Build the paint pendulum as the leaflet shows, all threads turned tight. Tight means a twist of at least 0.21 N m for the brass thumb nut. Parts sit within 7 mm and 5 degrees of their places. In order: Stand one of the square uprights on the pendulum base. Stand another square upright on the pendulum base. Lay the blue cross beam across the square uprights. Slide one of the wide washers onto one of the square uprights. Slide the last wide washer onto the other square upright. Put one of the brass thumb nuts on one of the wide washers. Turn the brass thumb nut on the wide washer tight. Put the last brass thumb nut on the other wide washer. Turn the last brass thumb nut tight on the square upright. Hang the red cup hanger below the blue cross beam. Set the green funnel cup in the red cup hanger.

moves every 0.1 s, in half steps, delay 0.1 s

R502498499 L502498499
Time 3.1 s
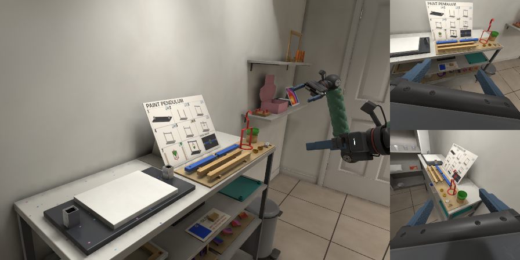C517 R649543593411534469457464583110e758634619 L594557417446541574584515552110e693619315

B502501499
B506502496
B512504492
R498498499 B518507488
B524509484
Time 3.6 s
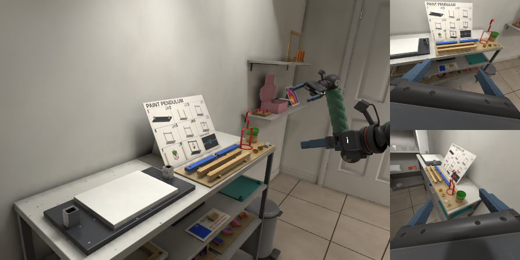C517 R647543595411534471459464584110e756634618 L588557420448541575585515551110e685619316

B529510480
B534512477
B538513475
B540514473
B542515472
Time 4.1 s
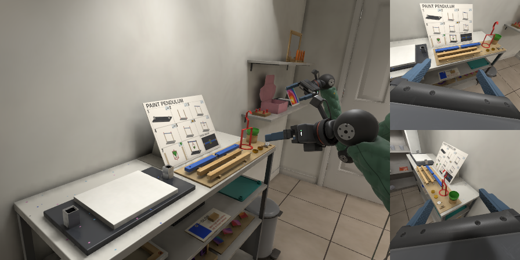C517 R640543601409534478466464587110e752634617 L568557432454541579589515544110e660619320

B545516470
B545516470
B544515471
B544515471
B540514473
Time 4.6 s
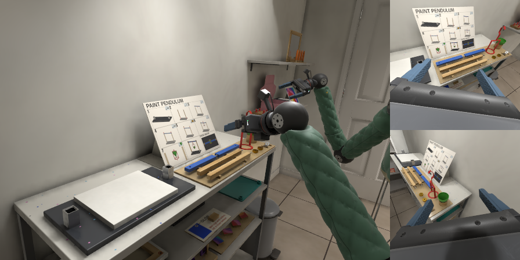C517 R631543612407534488475464590110e744634615 L541558451463541583593515534110e621618330

B538513474
B533511478
B529510480
B524509484
B519507488
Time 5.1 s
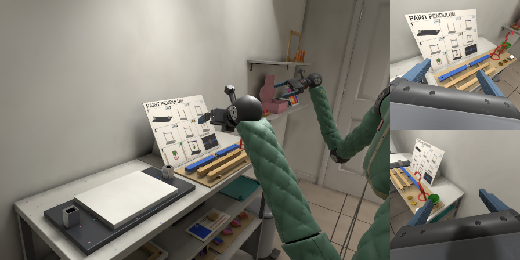C517 R626543621406534497484464592110e738634614 L521557470471541586596515525110e586618343

B512504492
B506502496
hold
hold
hold
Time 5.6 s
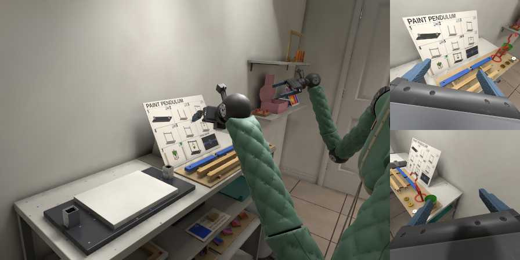C517 R625543623406534498485464592110e736634614 L518557473472541587596515524110e580618345

hold
hold
hold
L502496499
hold
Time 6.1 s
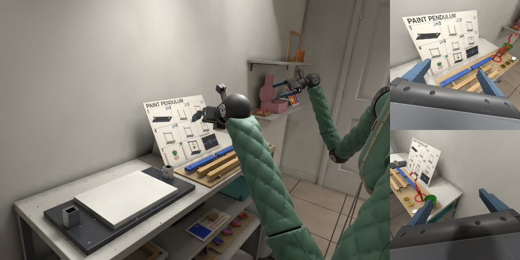C517 R624543623406534498485464592110e736634614 L517557473472541587596515524110e580619345

hold
hold
R502492499 L501492498
R502480499e498482501 L502480499e498484506
R502464499e498466499 L502466499e499468504
R502452499e498456501 L502452499e496458505
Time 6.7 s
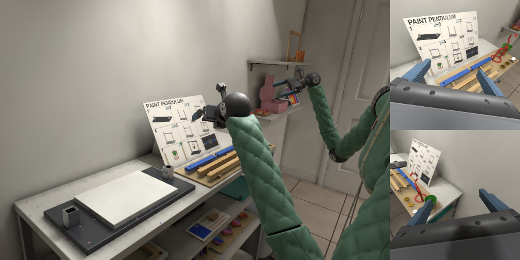C517 R624540623406534498485464592110e736630614 L517554473472541587596515524110e580615345

R503444497e493450510 L503444497e491454508
R501448498e493452508 L501448498e492456506
R501456498e498458501 L501456498e496460505
R502460499e498460499 L502458499e498462506
R502458499e498462499 L502458499e498462506
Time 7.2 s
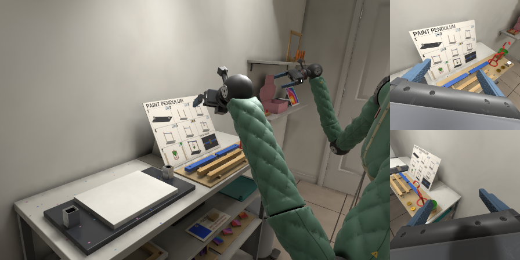C517 R624529623406534498485464592110e736620616 L517543473472541587596515524110e579605345

R502458499e496460499 L502458499e498462506
R502458499e498460499 L502456499e498460506
R502458499e498460499 L502456499e498460506
R502466499e500466494 L501466498e503466503
R501478498e498478491 L501480498e505478504
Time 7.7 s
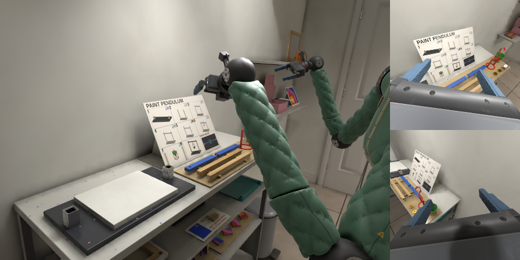C517 R624518623406534498485464592110e736609615 L518532473472541587596515524110e579594345

hold
hold
R502498499
hold
L503496497500500500496
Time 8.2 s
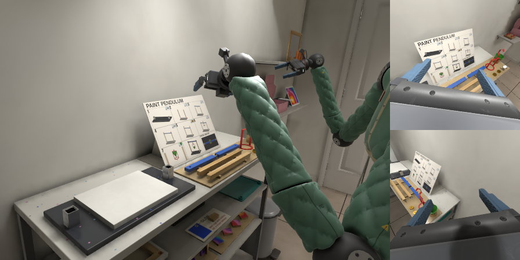C517 R624516623406534498485464592110e736607614 L517530473472541587596515524110e580591345

L504502501498502499500
R504496499 L503510509498506499486
R505496504 L505528525495514496500
R508496507 L505548539490524493488
R510498509 L507558548485528494500
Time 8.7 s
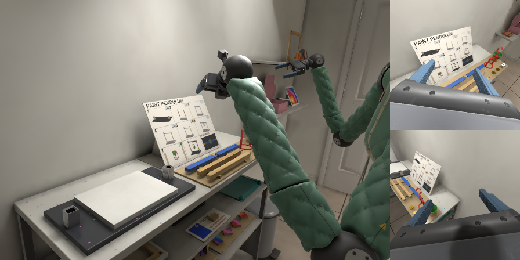C517 R625516623406534498485464592110e737607614 L518533476477543587597514518092e580591346

R511498512 L511562547483528495490
R514496515 L513558541481528494500e469498543
R516496515 L514556536478526496492e468494545
R516496515 L514552531476524497500
R516496515 L515548525473522498494
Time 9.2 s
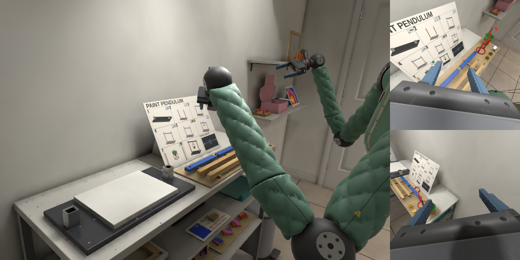C517 R628516627406534498485464592110e738607614 L520550488502558581599509491062e573590355

R518496518 L517546520472520502500
R518496518 L517542513472518504495
R518496518 L518538510469516505500
R516498515 L517534505469514505500
R514498515 L518530501469514507500
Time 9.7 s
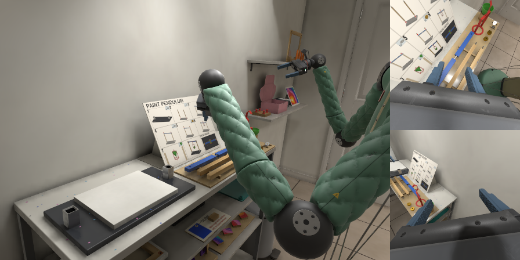C517 R632516632406534498485464592110e741607613 L524563494514577562596506471051e564584362

R513496512 L520526497468512509496
R510496509 L518524495467510511500
R508496507 L517520492469510512500
R507496504 L517518491469510512500e466454515
R506496502 L518518489469508514500e462436508
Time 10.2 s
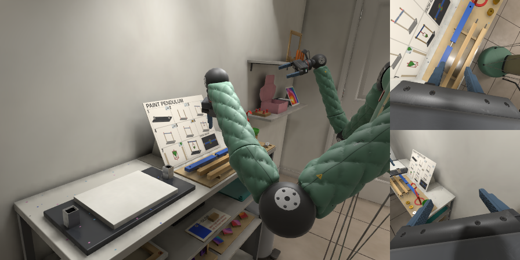C517 R635516637406534498485464592110e742607613 L529571494511594532591503458047e555573368

L516516488469508514500e464434510
L518516489469508514496e466438517
L518516489468508516500e467442521
L517516491470510516495e467442526
L515516490470510516500e471444529
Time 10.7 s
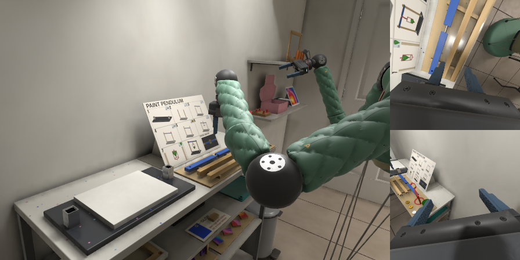C517 R635516637406534498485464592110e742607613 L534577492499600502587502451042e546556371

L515514490470508516500e472446531
L517514491472508517500e473446536
R503496497 L517514491472510517500e474448538
L515516492472510519500e476452545
L517520492472510519497e478452548
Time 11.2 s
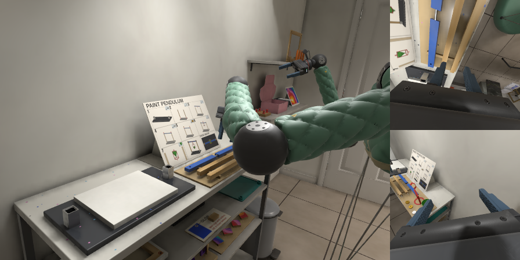C517 R635516637406534498485464592110e742607613 L537581490484596478583501444042e541544377

L515532492476508516500e481452544
L510546495481506513500e482452540
L507548496489504509500e485456535
L503536497e491464524
L501522496500500500500e493468517
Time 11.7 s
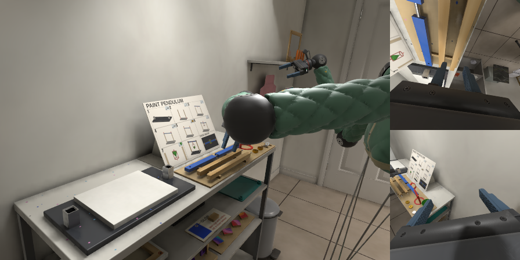C517 R635516637406534498485464592110e742607613 L540592489469587461579500438039e536531386

L501510496e495478515
L502502499e497486512
hold
hold
L501498496
